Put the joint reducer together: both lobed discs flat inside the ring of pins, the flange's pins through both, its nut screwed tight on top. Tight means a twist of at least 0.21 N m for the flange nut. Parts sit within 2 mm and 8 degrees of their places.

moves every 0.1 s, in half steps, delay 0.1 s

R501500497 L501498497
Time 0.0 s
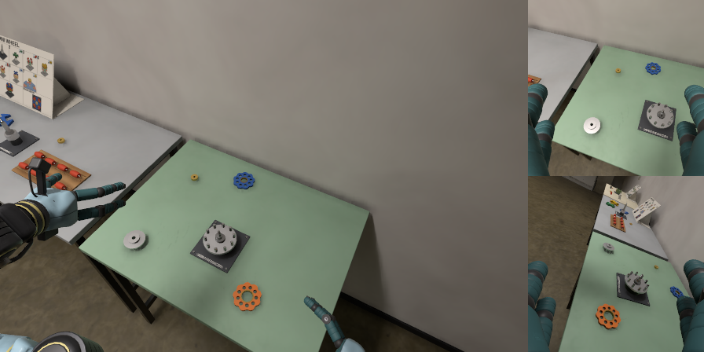C548 R522671297419520556544458579112t519434631i519566631m481566631r481434631e550714215 L415626351513554583599501485112t519566631i519434631m481434631r481566631e355646282

B501503498
B504510493
B507520486
B511530479
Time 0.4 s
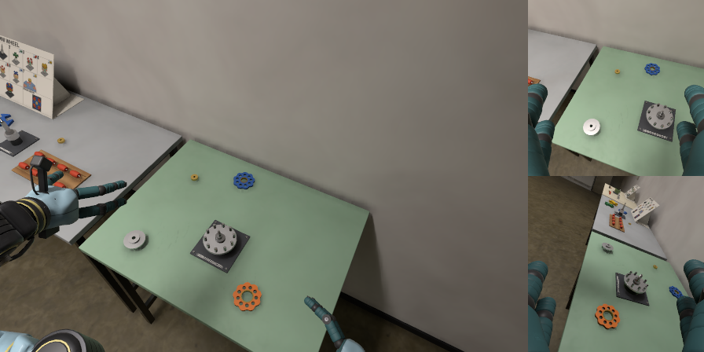C548 R522671298420520557545458579112t519434631i519566631m481566631r481434631e549714216 L415625353514554583599501483112t519566631i519434631m481434631r481566631e355646284

B515539473
B519546467
B521553463
R501500502 L501502502 B523558459
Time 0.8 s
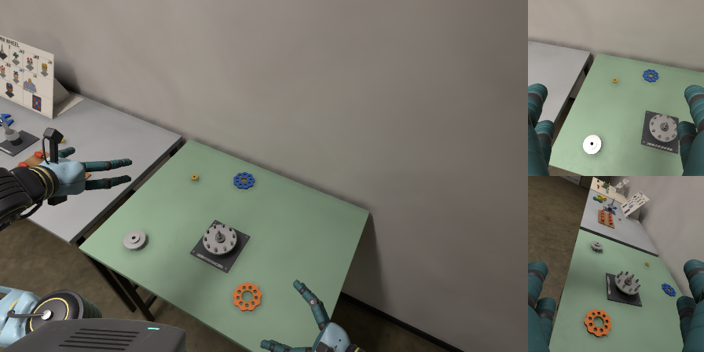C548 R515671308425520563552458575112t519434631i519566631m481566631r481434631e538714222 L414626372521554581597501475112t519566631i519434631m481434631r481566631e349646305

B525562456
B526563455
B525563455
B525562456
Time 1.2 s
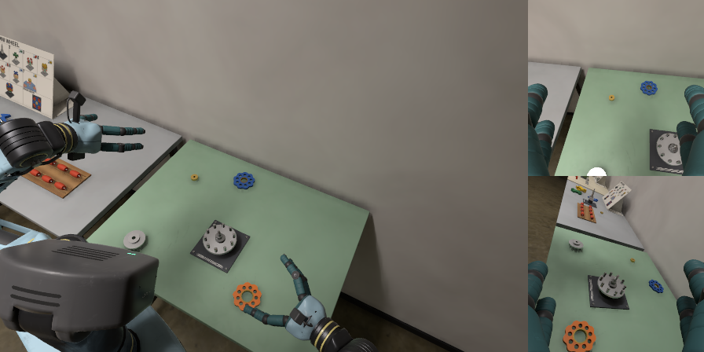C548 R507671324434520572561458567112t519434631i519566631m481566631r481434631e519714235 L415626400531554578593500463112t519566631i519434631m481434631r481566631e342646341

B524559459
B521553462
B518547467
B515540472
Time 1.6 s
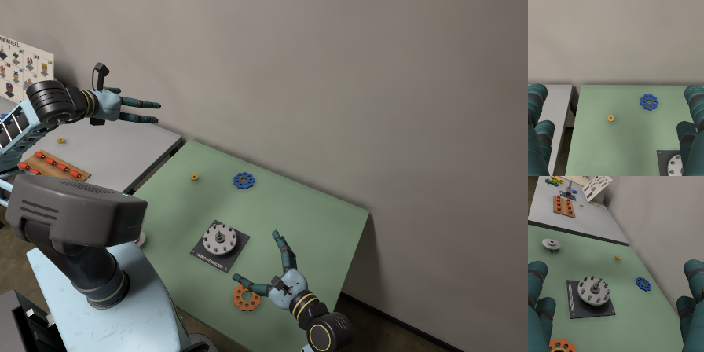C548 R502671339443520579568458560112t519434631i519566631m481566631r481434631e503713250 L420626426540555574588500452112t519566631i519434631m481434631r481566631e341646377

B512531478
B508521485
B504511492
hold
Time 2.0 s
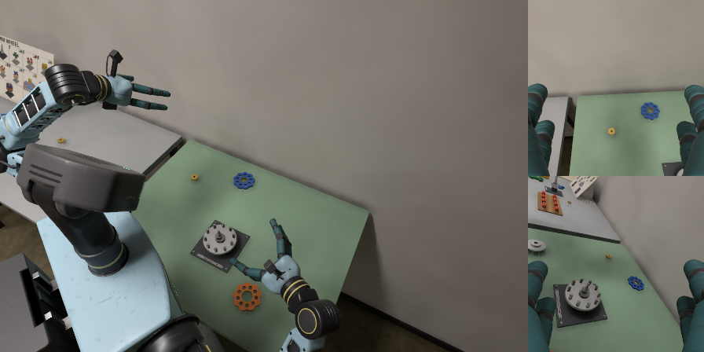C548 R501671347447520583572458556112t519434631i519566631m481566631r481434631e495714259 L423626438544555571585500447112t519566631i519434631m481434631r481566631e342646397

hold
hold
hold
hold
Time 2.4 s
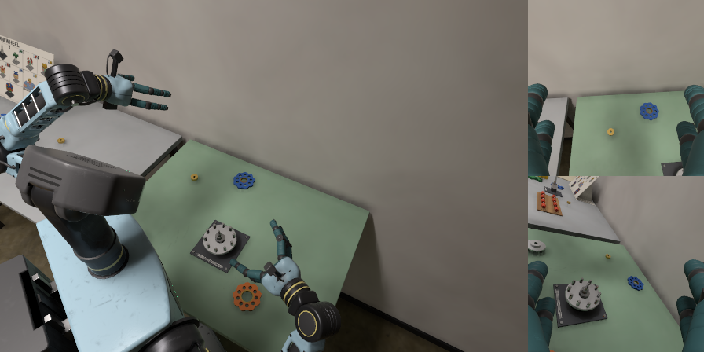C548 R501671346447520583572458556112t519434631i519566631m481566631r481434631e495713259 L423626437544554571585501447112t519566631i519434631m481434631r481566631e342646398

hold
hold
hold
R524500503500506500500 L511516507493494498500t500495500i500505500m500505500r500495500
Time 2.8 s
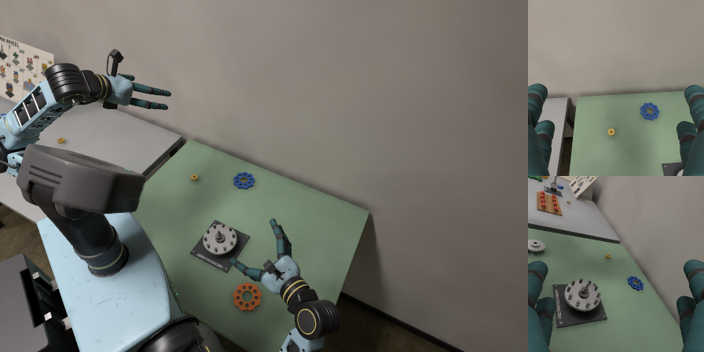C548 R501671346448520583572458556112t519434631i519566631m481566631r481434631e495713260 L423626438544554571585501447112t519566631i519434631m481434631r481566631e341646397

R551500508500512500500 L525534519486488496500
R586500518500518500500 L553556527479482494500t500495500i500505500m500505500r500495500
R613498524500524500500 L580570524475478494500t500496500i500505500m500505500r500495500
R631498526500528500500 L604576510472476492500t500492502i500513503m500513503r500487503
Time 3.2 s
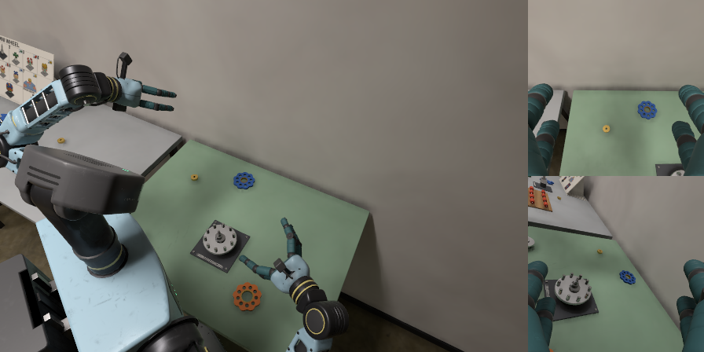C548 R509671348453520586575458551112t519434631i519566631m481566631r481434631e497713260 L428632441541559570588495453106t519561631i519439631m481439631r481561631e343644400

R640498528500532500500 L617576491472474490500t500498500i500502500m500502500r500498500
R644498528500532500500e545482529 L619574465472476490500t500488501i500518502m500518502r500482502
R644498528502534499500e531488523 L615572445472476490500t500501499i500498499m500498499r500502499e695562644
R640498528502534499500e544478532 L606570425472476490500t500503499i500496498m500496498r500504498e688546609
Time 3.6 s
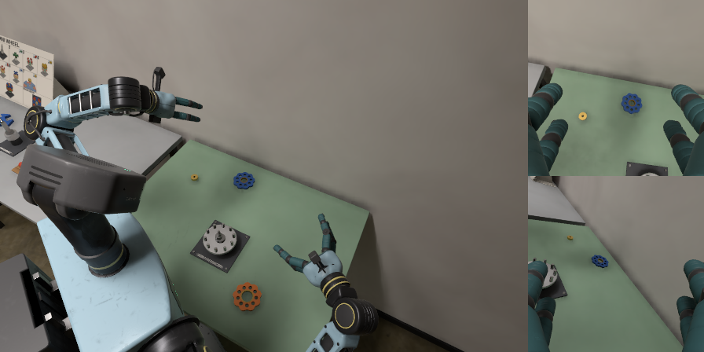C548 R532671353466521592582458539112t519434631i519566631m481566631r481434631e505710264 L446644439534568565593485467087t519553632i519449633m481449633r481551633e359642419

R631498526502532499500e543476528 L597568411474476492500i500491498m500491498r500509498e662506569
R610498520500526500500e538478525 L584566398477476493500e635472540
R585496514500520500500 L574568391475476494500e622464525
R551498506499514498500 L562574389472476492500e612466514
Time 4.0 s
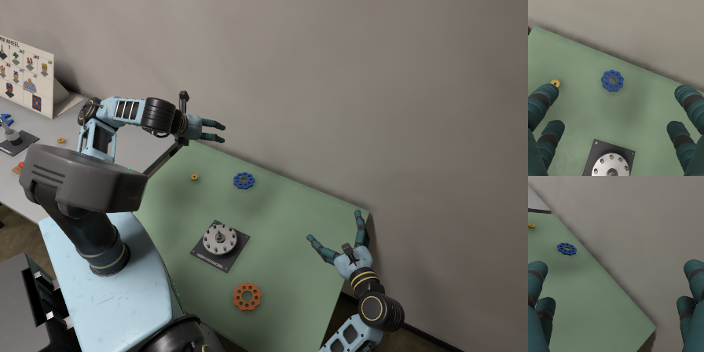C548 R552671358481520596587459526112t519434631i519566631m481566631r481434631e512706269 L461656426529576558596477483099t519558631i519443631m481443631r481557631e386646433

R524498503 L554580389470474491500e602462504
L546586390465474490500e591462495
L539588388463472491500e580458493
L531592391461470490500e571460487
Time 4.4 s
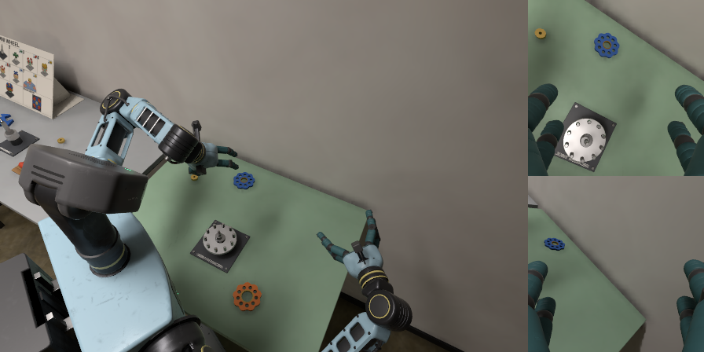C548 R557671358485521597588458522112t519434631i519566631m481566631r481434631e514705270 L470669408525583550596471501099t519558631i519443631m481443631r481557631e404640435

L526596393461468490500e570472488
L522598396458468489500e568498488
L519600399458468489500e566522491
L516602402458468489500
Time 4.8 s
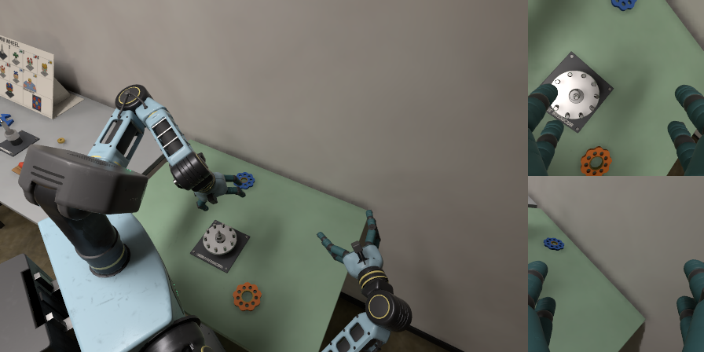C548 R557671358485521597588458522112t519434631i519566631m481566631r481434631e514705270 L475684391522590537592468523099t519558631i519443631m481443631r481557631e416635433

R498498501 L513602405456468489500
L510602408456468487500
L507600411456468489500
L510600415461470492500
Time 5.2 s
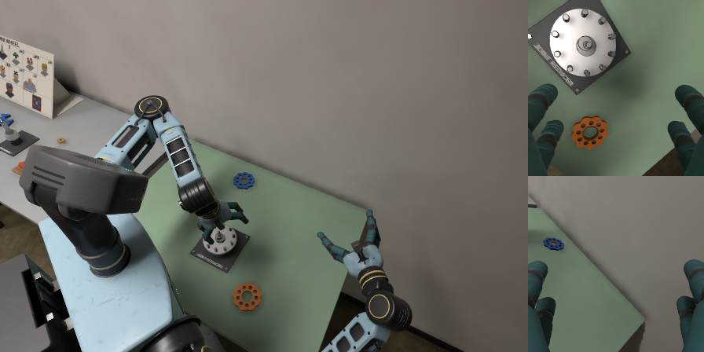C548 R557671358485521597588458522112t519434631i519566631m481566631r481434631e515705270 L477700377522595521584470546099t519558631i519443631m481442631r481557631e427642431

L514600415465472497500
L529598417473476507500
L543594419478482518500
L552590422487490530500e591556432
